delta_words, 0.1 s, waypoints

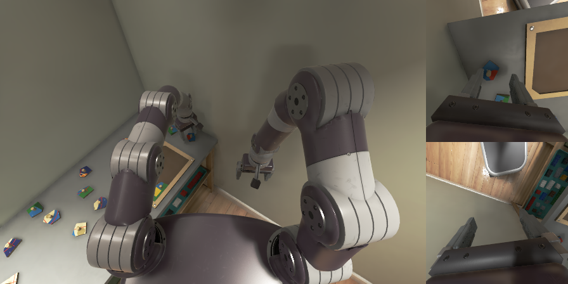R 146 679 305, 0 100 0, -100 0 6, 94. L -122 783 574, 0 100 -1, -79 -1 -61, 58. Base. Camera 1601, 0 83 56, 100 0 0

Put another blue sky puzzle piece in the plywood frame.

R left 1 near 1 L right 8 down 9 away 19 tipaway 1 tipright 1 B500500500
